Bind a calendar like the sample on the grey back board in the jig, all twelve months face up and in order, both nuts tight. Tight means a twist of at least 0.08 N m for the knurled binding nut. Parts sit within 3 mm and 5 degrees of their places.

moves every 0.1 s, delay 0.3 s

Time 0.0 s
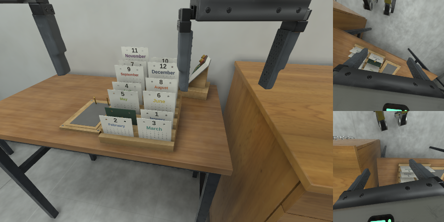C535 R522526299500600500400500494110e586504293 L448522302500600500400500494110e395500267 E496534

hold
R500497500 L500498500
R500491500e500491500 L500491500e500491500
R500483500e500483500 L500483500e500482500
R500477500e500478500 L500477500e501478500
R500475500e499478500 L500475500e502478501
R500477500e499478500 L500477500e501479500
R500480500e500480500 L500480500e500480500
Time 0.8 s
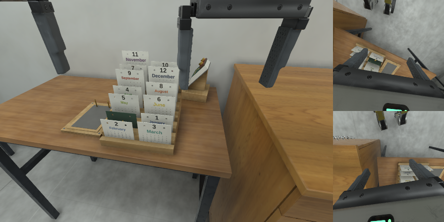C535 R522525299500600500400500494110e586505293 L448521302500600500400500494110e395501267 E496534

R500481500e500481500 L500481500e500480500
R500482500e501481500 L500482500e500481500
R500486500e502483500 L500486500e498483500
R500493500e502490501 L500493500e498489500
hold
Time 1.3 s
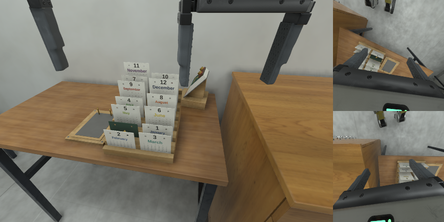C535 R522524299500600500400500494110e585504293 L448520302500600500400500494110e395500267 E496534

hold
hold
hold
hold
R500500500 B499500505
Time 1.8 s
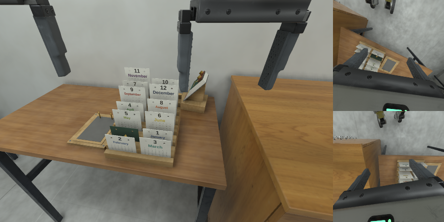C535 R522526299500600500400500494110e586504293 L448522302500600500400500494110e395500267 E496534

B497500516
B494500529
B492500540
L499500499 B490499550
R499500500 L499500499 B488499558
B487499565
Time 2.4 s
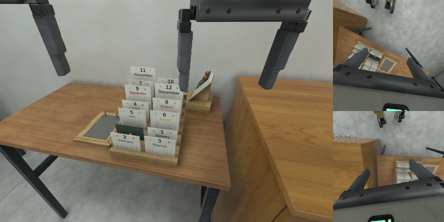C535 R522526299500600500400500494110e586504293 L448522302500600500400500494110e395500267 E496534

B486499571
B486499574
B485499575
B485499574
B486499571
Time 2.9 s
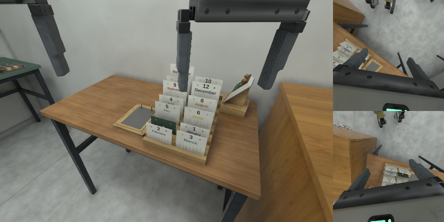C535 R522526299500600500400500494110e586504293 L448522302500600500400500494110e394500267 E496534

B487499566
B488500560
B490500551
B492500541
B494499530
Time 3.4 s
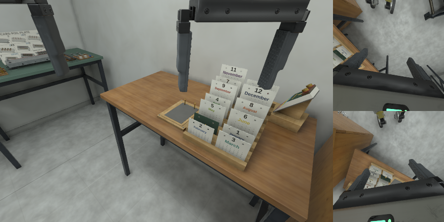C535 R522526299500600500400500494110e586504293 L448522302500600500400500494110e395500267 E496534

L501500501 B497500518
R501500500 B500500508
L501500501 B507500506
B518500513
B531501524
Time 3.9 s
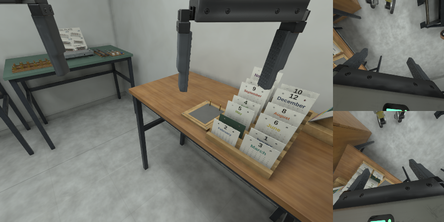C535 R522526299500600500400500494110e586504293 L448522302500600500400500494110e394500267 E496534

B541501533
L498501503 B550502539
B557502544
B561503548
L499501501 B563503550
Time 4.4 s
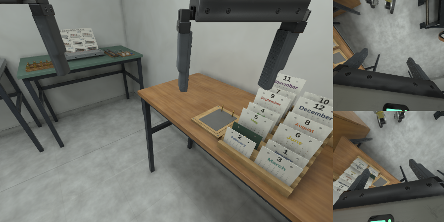C535 R522526299500600500400500494110e586504293 L448522302500600500400500494110e395500267 E496534

B563503550
B560503548
B555502544
B548502538
B539501531
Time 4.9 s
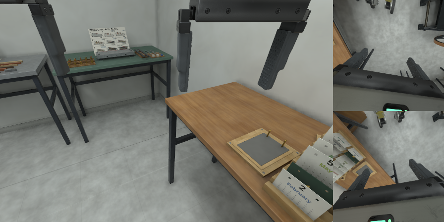C535 R522526299500600500400500494110e586504293 L448522302500600500400500494110e395500267 E496534

B528501522
B516500513
R501499498 L501499498 B506500503
B501500493
B501500483
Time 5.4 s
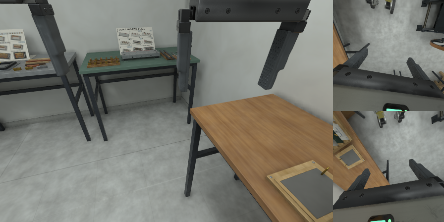C535 R522526299500600500400500494110e586504293 L448522302500600500400500494110e395500266 E496534

B504500472
R501501501 L501500502 B506500462
B508500452
L501500500 B509499444
B509499437
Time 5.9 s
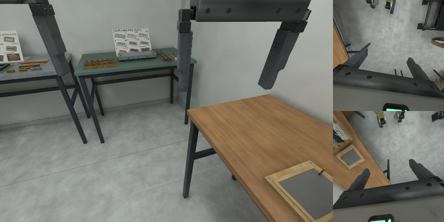C535 R522526299500600500400500494110e586504293 L448522302500600500400500494110e395500267 E496534

R501500500 B510499432
L501500500 B510500428
B511500424
B511499423
B511499423
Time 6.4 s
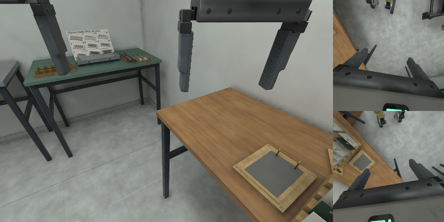C535 R522526299500600500400500494110e586504293 L449522302500600500400500494110e395500267 E496534

B511499425
B510499428
B509499433
B509500439
B508500447
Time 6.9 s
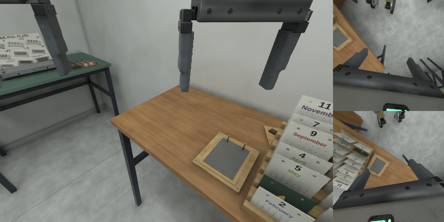C535 R523526299500600500400500494110e586504293 L449522302500600500400500494110e395500267 E496534

B506500455
L499500499 B505500464
B504500474
R499500500 B502500485
L499500500
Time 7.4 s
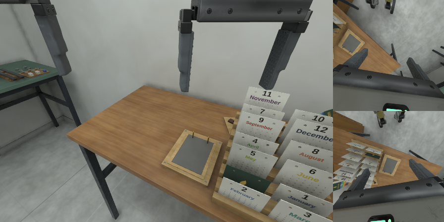C535 R523526299500600500400500494110e586504293 L449522302500600500400500494110e395500267 E496534

L499500499
hold
hold
hold
hold
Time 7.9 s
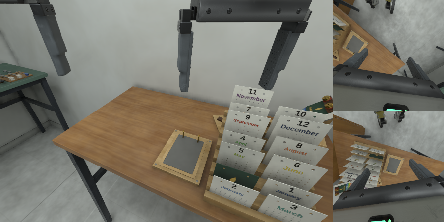C535 R522526299500600500400500494110e586504293 L448522302500600500400500494110e395500267 E496534

R505502502500505500460e507497495 L507501500500498496460e500497497
R511505504500511500460e515493488 L516502501499495492460e500495496
R521508508500519500460e524490480 L529504501497491486460e501499500
R529511511500527500460e529489474 L541506501494488480460e500506505
R533513513500531500460e529491472 L547511500490487477460e500512509
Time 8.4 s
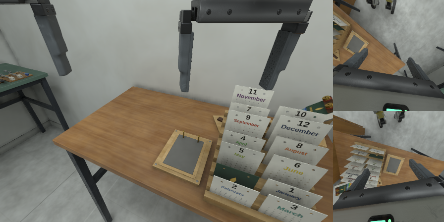C535 R523526300500600500400500497109e587504292 L450522302503600500400503492102e395500267 E496534

R534514514500532500479e526499477 L549513497486487476500e499519514
R534514514500533500500e524508483 L547515494481489477500
R534515514500533500500e522512486 L544515492478491479500
R534515513500533500500e520513486 L539515489476492481500
R535514513500533500500e518512486 L534514487475493482500
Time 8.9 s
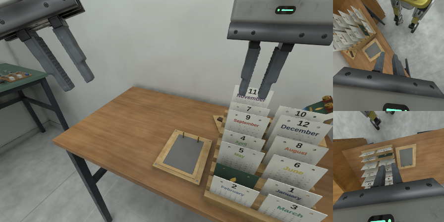C535 R538533306500600500411500545018e602500280 L471527302538592490411534469022e395504270 E496534

R534513513500533499500 L530512488474494482500
R533514514500532499500 L526510489474494483500
R534515514500532500500 L521509489473494484500
R534514513500532500500 L517507490473495485500
R534514513500531499500 L514505492473495486500e498531502
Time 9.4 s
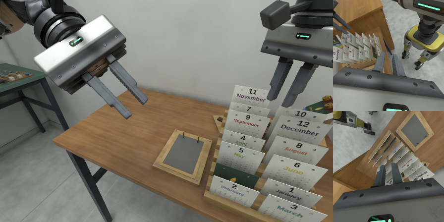C535 R558540313500600499456500590018e613507272 L492534296570560462432540439022e395518278 E496534

R534515513500529499500 L510505494472495486500e496530498
R532517512500524500500 L506505496472495487500
R529519512500518500500 L503505498472494487500
R527519511500513499500e505507495 L499506501472494487500
R525518509500511499500e504505495 L496507503472494488500
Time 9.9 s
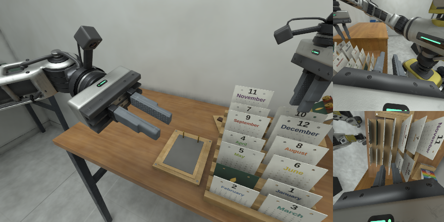C535 R576549320500600499515501599018e619514266 L501538291586514450449518416022e393535279 E496534

R518514507500508500500 L493509504472494488500
R512509505500505500500 L490512505473493488500
R506504503 L486515507473492489500
R501501500 L484517508472492489500
L481520507472492489500e491519472
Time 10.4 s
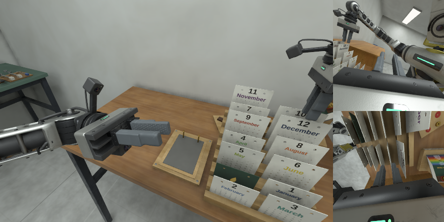C535 R590558326499600498540502592018e622518263 L500542292589469465459481411022e390554273 E496534

L479524506472491490500
L478527505473491491500
L478527504475492492500
L484520502482494494500
L490513502489496497500
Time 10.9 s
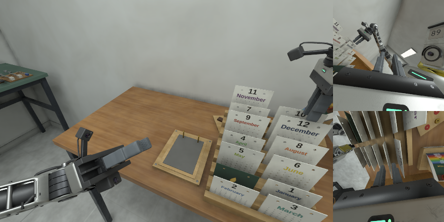C535 R592560326500600499541501591018e622519263 L491552296582443504464443426022e385567257 E496534

L495506501495498499500
hold
hold
hold
E492501
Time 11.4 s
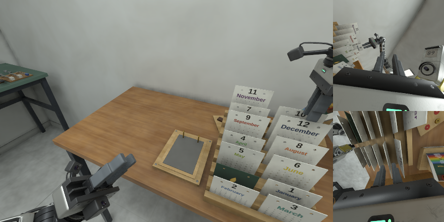C535 R592560326500600499541501591018e622519263 L483562298575441530466427442022e383570247 E496534

E471504
E446507
E434509
E444508
hold
hold
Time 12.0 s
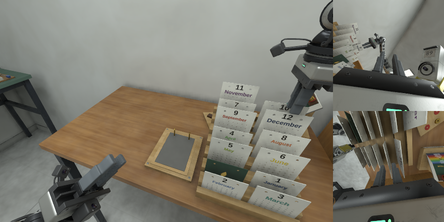C536 R581559335500600499532501595018e618519275 L476561295571441538472427438022e381570235 E491535

hold
hold
hold
hold
hold
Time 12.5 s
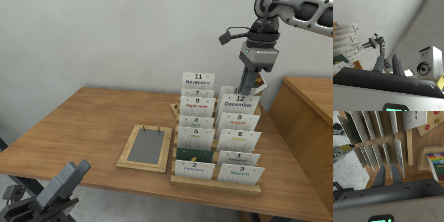C537 R559559349500600499513501599018e606518297 L463561289563441551484427434022e382569212 E479537

R500501500
R500504500
R500506500
R500506500
R500505500
R500505500
R500506500
R500506500
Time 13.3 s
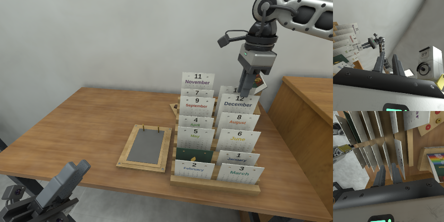C537 R558561349500600498513501599018e606519297 L463561289563441551484427434022e382569212 E479537

R500506500
R500505500
R500505500
R500505499
R500506499
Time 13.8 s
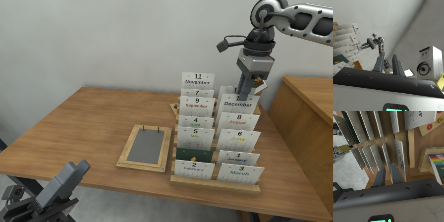C537 R558564349500600499513501599018e607520297 L463561289563441551484427434022e382569212 E479537

R500505500
R500503500
hold
hold
hold
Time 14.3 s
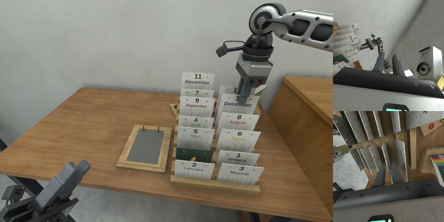C537 R559567349500600499513501599018e607521297 L463561289563441551484427434022e382569212 E479537

R500500500500500500482
hold
hold
hold
R500497501 L504500502
R500492500 L510500504
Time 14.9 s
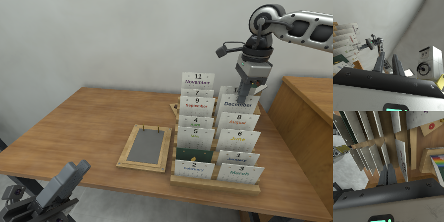C537 R559567349500600498513501599001e607521297 L463561289563441551484427434022e382569212 E479537

R500484500 L520501508
R500475500 L533501512e515522522
R500465499 L543500516e522527529
R499454497 L548499519e529530531
R498447495 L549500519e534530530
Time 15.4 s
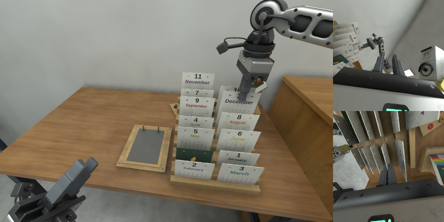C537 R559563349500600498513502599001e607520297 L468561291563441550484427434022e384573215 E479537

R498444494 L547501517e536526527
R494453491497501503500e489475499 L538501514499500500500e531519521
R487470486492503507500e491479498 L525500510
R480488483488506510500e495488498 L513501506
R473503481484508513500e499498499 L505501503
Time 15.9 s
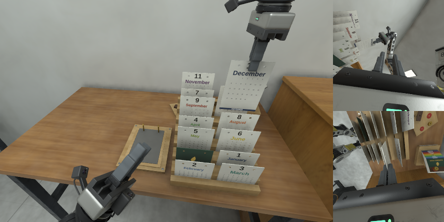C537 R558538347500600499513501599001e603511298 L493561301563440550484427434022e400588231 E479537

R470510479482508516500
R469511478482508516500
R469510479482508516500
R469511479482508516500
R469511480482509517500
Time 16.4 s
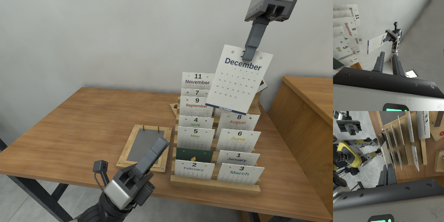C537 R546532337478595476520528594001e600506298 L501561304563441551484427434022e407591235 E479537

R470509481482509516500
R475507484485507514500
R482506489489505510500
R490504494493503506500
R496502497
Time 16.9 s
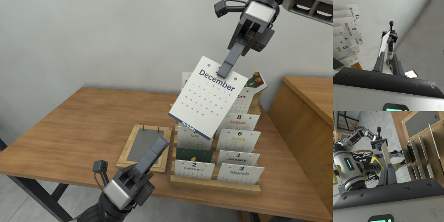C537 R529537326447571454520564574001e604515298 L501561304563441551484426434022e406591235 E479537

hold
R500500500
hold
L501498501
L504495504
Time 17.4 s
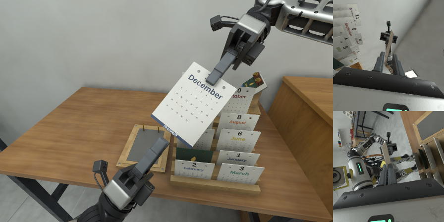C537 R524539323438559449516574566001e606518298 L501561304563441551484426434022e407591235 E479537

L507491508
L510489510
L510490509
L507493507
L504496504500500500478
hold
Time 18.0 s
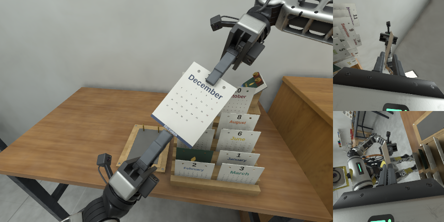C537 R524539323438559449516573566001e606518298 L503557307563441551484426434022e410592238 E479537

hold
hold
R500500500500500500517
hold
hold
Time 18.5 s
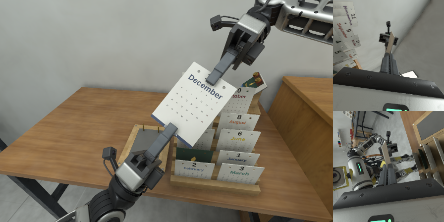C537 R524539323438560449516573566001e606518298 L506555309563441551484427434001e412593240 E479537

hold
Le497495505
Le492487513
Le489481518
Le489478521
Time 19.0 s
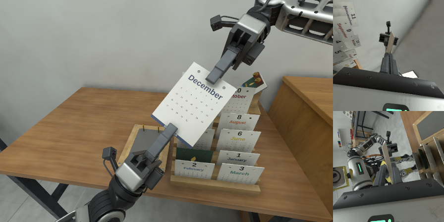C537 R524539323438560449516573566018e606518298 L506555309563441551484426434001e412593240 E479537

Le490475522
L501499500e492474523
Le494472524
Le497471524
Le499469523
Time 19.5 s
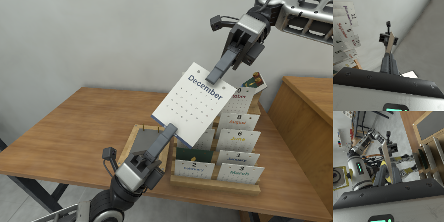C537 R524539323438560449516573566018e606518298 L505555309563441551484426434001e406582249 E479537

Le502468523
Le505467523
Le508467523
Le513466523
R502497502 L498502499499499500500e508478513
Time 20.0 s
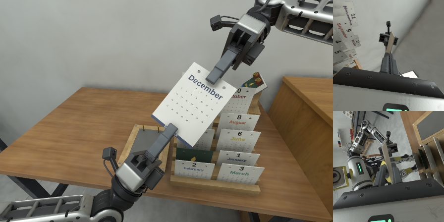C537 R524539323438560449516573566018e606518298 L506555309563441551484426434001e405566262 E479537

R506494506 L495506497498498500500e499497500
R509493513503499498500 L489514494493496500500e491511490
R511493521506497495500 L483523492487492500500e486516485
R509498529511495491500 L480529492483489500500
R504505534516493486500 L479532492480487500500
